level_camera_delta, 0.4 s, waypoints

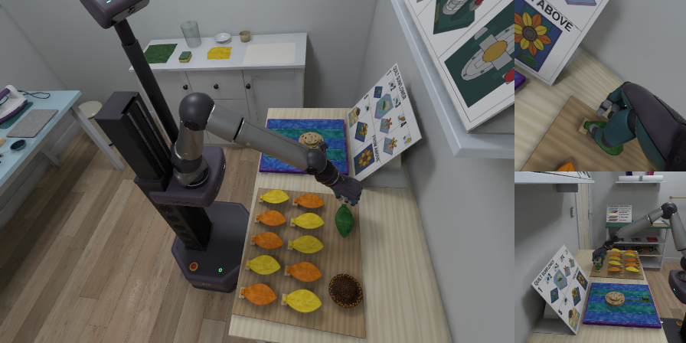R 218 807 498, 4 100 -1, 99 -4 -16, 8, tips 16 29 123, 16 61 124, 6 44 73, -10 40 65, -21 39 59. Base. Camera 883, -9 78 62, 99 11 0

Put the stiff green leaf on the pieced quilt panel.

R500507500500500500501t500498502i500505502m500500501r500500502l500500501 B500500500
